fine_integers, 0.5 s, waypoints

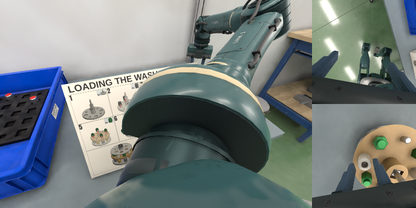R 59 -765 128, -1 -1 -100, -100 1 1, 39. L 353 220 407, 0 0 -100, 0 -100 0, 110. Base. Head -72 42. Camera 55 -80 474, 23 -71 -67, -95 -31 0
5913,-76453,12836,22093,-22226,7,3900,35298,22036,40716,31412,8,-20,11000,0,0,0,-12571,7331

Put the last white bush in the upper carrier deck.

13468,-71342,17219,25282,-18479,122,4687,35294,22061,40709,31409,8,-20,11000,1,-1,1,-12550,7327
